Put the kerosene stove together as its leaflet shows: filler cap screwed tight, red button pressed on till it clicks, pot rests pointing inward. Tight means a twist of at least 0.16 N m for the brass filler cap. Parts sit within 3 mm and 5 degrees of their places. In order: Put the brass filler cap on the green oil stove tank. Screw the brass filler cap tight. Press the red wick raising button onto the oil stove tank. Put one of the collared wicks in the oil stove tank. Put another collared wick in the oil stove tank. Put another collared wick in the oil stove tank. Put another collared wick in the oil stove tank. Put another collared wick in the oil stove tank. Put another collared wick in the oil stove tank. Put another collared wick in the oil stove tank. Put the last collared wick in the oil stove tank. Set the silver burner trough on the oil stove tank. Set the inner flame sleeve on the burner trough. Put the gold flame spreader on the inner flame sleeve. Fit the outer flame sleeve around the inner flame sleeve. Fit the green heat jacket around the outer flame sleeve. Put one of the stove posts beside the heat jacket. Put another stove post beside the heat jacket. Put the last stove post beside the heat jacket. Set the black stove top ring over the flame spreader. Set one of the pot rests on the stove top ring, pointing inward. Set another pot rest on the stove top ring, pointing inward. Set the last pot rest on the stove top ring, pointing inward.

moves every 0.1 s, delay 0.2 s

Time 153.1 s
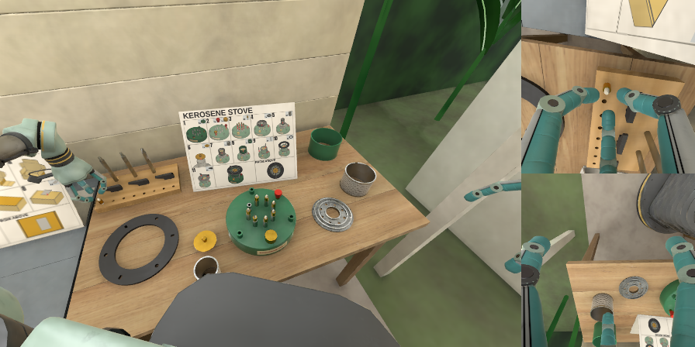C545 R613586298500600500402500522142t500418647i571541647m429541647e641542235 L357639367500600500416500555025t500521646i518490646m482490646e370559300

L502498498
hold
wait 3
L500503499
L500509499
L500516498
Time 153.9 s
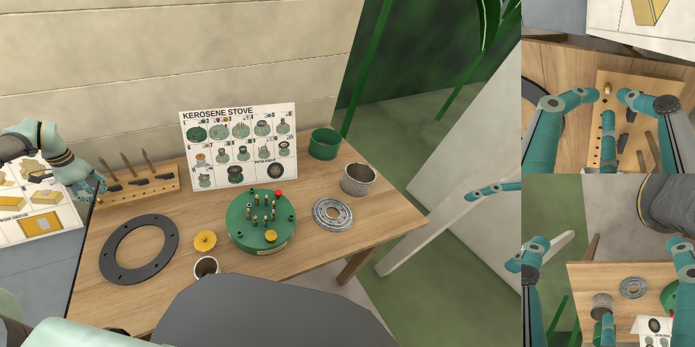C545 R613586298500600500402500522142t500418647i571541647m429541647e641542235 L357639367500600500416500555025t500521646i518490646m482490646e370559300

L500520498
L500518498
L500514499t500496500i497502500m503501500
L500507499
L501503499t500495500
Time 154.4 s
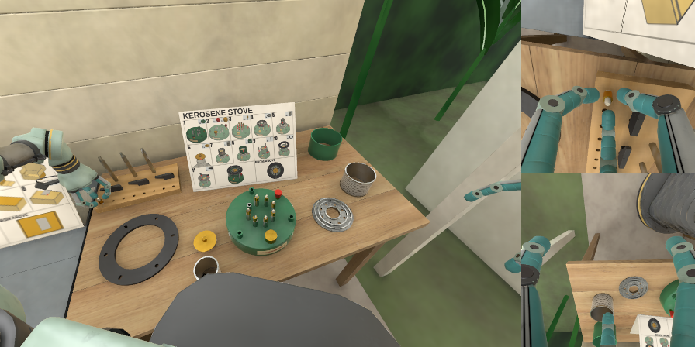C545 R613586298500600500402500522142t500418647i571541647m429541647e641542235 L357647366500600500416500555024t500520646i518490646m482490646e371563302

Lt500495500i497502500m503502500
L501500498t500496500i497502500m503502500
L500500499t500495500i497502500m503502500
L500500499t500495500i496502500m503502500
L500500499t500495500m503502500
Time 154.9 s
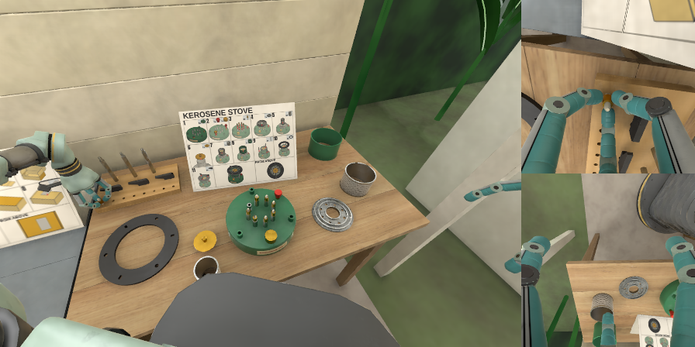C545 R613586298500600500402500522142t500418647i571541647m429541647e641542235 L357648366500600500416500555013t500513646i513493646m486492646e371563302

Lt500499500i500499500m500499500
L501492498t500497498i495503497m505503497
L502483498t500493495i490506494m510506494
L505470498500501500500t500490494i486508492m514508492
L512462498500503500500i487507493m513507493
